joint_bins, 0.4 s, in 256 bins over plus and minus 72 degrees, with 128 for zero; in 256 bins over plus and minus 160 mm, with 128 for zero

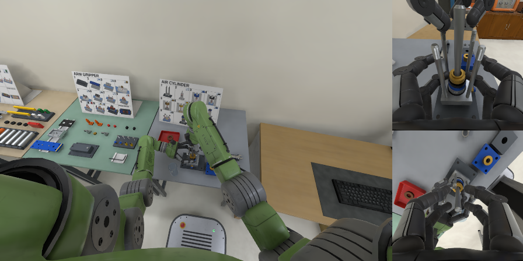R joints -34 -3 76 31 132 131 -49, 469 66 182, 0 0 -100, -81 -58 0, 23, tips 18 -20 146, 18 19 146, -18 20 147, -18 -20 147. L joints 19 -2 33 43 117 -130 26, 458 83 100, 0 -97 -26, -100 0 0, 73, tips 18 44 147, 18 -44 147, -18 -22 147, -18 22 146. Torso joints 810. Base. Camera 106 12 827, 58 8 -81, 14 -99 0

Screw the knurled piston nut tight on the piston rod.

127 123 126 140 122 136 196 46 128 128 128 128 128 128 128 128 128 128 128 128 128 128 129 128 128 128 129 148 128 128 128 128 128 128 128 128 128 128 128 128 126 128 128 128
